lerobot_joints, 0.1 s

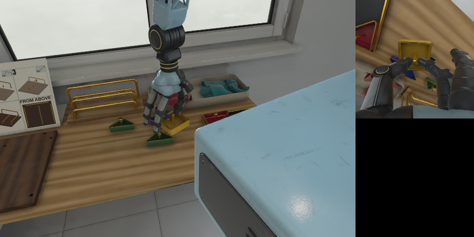R joints 1 58 4 106 -13 17 -89, 677 25 135, 0 0 -100, -22 98 0, 9, tips 0 -17 175, 30 95 176, 0 16 177, -30 94 176. Torso joints 752. Camera 63 298 611, 72 -35 -60, -46 -89 -4
{"j1.pos": 1.4, "j2.pos": 57.9, "j3.pos": 4.5, "j4.pos": 105.6, "j5.pos": -12.9, "j6.pos": 17.1, "j7.pos": -89.4, "grip.pos": 6, "thumb_x.pos": 0.0, "thumb_y.pos": -16.8, "thumb_z.pos": 175.3, "index_x.pos": 30.3, "index_y.pos": 94.8, "index_z.pos": 176.1, "middle_x.pos": 0.0, "middle_y.pos": 15.8, "middle_z.pos": 177.4, "ring_x.pos": -30.3, "ring_y.pos": 94.3, "ring_z.pos": 176.3, "t1.pos": 752.3}

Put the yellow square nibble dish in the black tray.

{"j1.pos": 6.4, "j2.pos": 57.6, "j3.pos": 5.3, "j4.pos": 106.6, "j5.pos": -16.0, "j6.pos": 16.7, "j7.pos": -93.9, "grip.pos": 0, "thumb_x.pos": 0.0, "thumb_y.pos": 0.7, "thumb_z.pos": 167.5, "index_x.pos": 30.3, "index_y.pos": 94.8, "index_z.pos": 176.0, "middle_x.pos": 0.0, "middle_y.pos": -10.9, "middle_z.pos": 164.6, "ring_x.pos": -30.3, "ring_y.pos": 94.2, "ring_z.pos": 176.4, "t1.pos": 752.4}
